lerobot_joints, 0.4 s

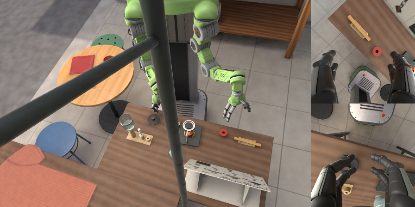R joints -26 -17 27 111 112 156 41, 371 -61 811, 9 2 -100, -13 99 1, 37, tips 19 -26 147, 18 26 147, -18 26 147, -18 -26 147. L joints 36 -20 55 95 125 148 -148, 415 414 907, 28 10 -95, 57 -82 8, 126, tips 18 74 147, 18 -74 147, -18 -74 147, -18 74 147. Torso joints 669. Base. Camera 1247 256 2273, -52 -21 -83, -18 98 -13
{"right_j1.pos": -26.1, "right_j2.pos": -16.6, "right_j3.pos": 26.7, "right_j4.pos": 111.0, "right_j5.pos": 111.5, "right_j6.pos": 156.2, "right_j7.pos": 40.8, "right_grip.pos": 29, "right_thumb_x.pos": 18.8, "right_thumb_y.pos": -26.3, "right_thumb_z.pos": 147.1, "right_index_x.pos": 18.4, "right_index_y.pos": 26.3, "right_index_z.pos": 147.0, "right_middle_x.pos": -18.4, "right_middle_y.pos": 26.0, "right_middle_z.pos": 146.6, "right_ring_x.pos": -18.4, "right_ring_y.pos": -26.1, "right_ring_z.pos": 146.7, "left_j1.pos": 35.9, "left_j2.pos": -20.0, "left_j3.pos": 54.6, "left_j4.pos": 95.4, "left_j5.pos": 124.6, "left_j6.pos": 148.4, "left_j7.pos": -147.9, "left_grip.pos": 100, "left_thumb_x.pos": 18.4, "left_thumb_y.pos": 74.0, "left_thumb_z.pos": 146.6, "left_index_x.pos": 18.4, "left_index_y.pos": -74.1, "left_index_z.pos": 146.5, "left_middle_x.pos": -18.4, "left_middle_y.pos": -74.1, "left_middle_z.pos": 146.5, "left_ring_x.pos": -18.4, "left_ring_y.pos": 74.1, "left_ring_z.pos": 146.5, "t1.pos": 668.7, "forward.pos": 0.0, "left.pos": 0.0, "turn_left.pos": 0.0}

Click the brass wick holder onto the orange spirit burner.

{"right_j1.pos": -22.4, "right_j2.pos": -19.7, "right_j3.pos": 27.6, "right_j4.pos": 112.6, "right_j5.pos": 111.5, "right_j6.pos": 156.0, "right_j7.pos": 37.3, "right_grip.pos": 29, "right_thumb_x.pos": 18.9, "right_thumb_y.pos": -26.4, "right_thumb_z.pos": 147.1, "right_index_x.pos": 18.4, "right_index_y.pos": 26.4, "right_index_z.pos": 146.9, "right_middle_x.pos": -18.4, "right_middle_y.pos": 26.0, "right_middle_z.pos": 146.5, "right_ring_x.pos": -18.4, "right_ring_y.pos": -26.2, "right_ring_z.pos": 146.7, "left_j1.pos": 35.8, "left_j2.pos": -19.9, "left_j3.pos": 54.5, "left_j4.pos": 95.3, "left_j5.pos": 124.6, "left_j6.pos": 148.3, "left_j7.pos": -147.8, "left_grip.pos": 100, "left_thumb_x.pos": 18.4, "left_thumb_y.pos": 74.0, "left_thumb_z.pos": 146.6, "left_index_x.pos": 18.4, "left_index_y.pos": -74.1, "left_index_z.pos": 146.5, "left_middle_x.pos": -18.4, "left_middle_y.pos": -74.1, "left_middle_z.pos": 146.5, "left_ring_x.pos": -18.4, "left_ring_y.pos": 74.1, "left_ring_z.pos": 146.5, "t1.pos": 668.7, "forward.pos": 0.1, "left.pos": -0.2, "turn_left.pos": 0.0}
